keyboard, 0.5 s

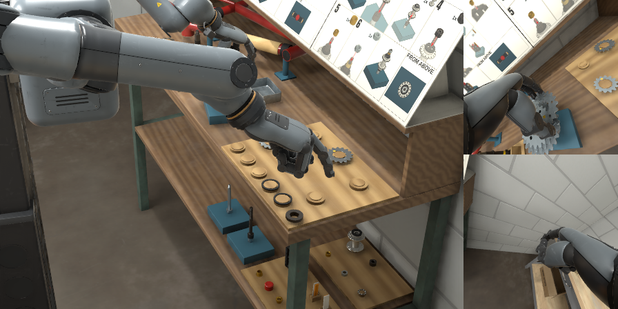R 98 731 1027, 9 100 -1, 99 -9 -12, 0, tips 35 77 95, 30 110 121, 6 40 65, -13 38 60. L 9 932 1802, 0 100 4, -90 1 -43, 69, tips 17 -2 124, 27 -88 125, 6 -88 125, -13 -43 58. Base. Camera 1094, 0 56 83, 100 0 0

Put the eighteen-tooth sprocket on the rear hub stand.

L> a17 w26 i1 e5 x15
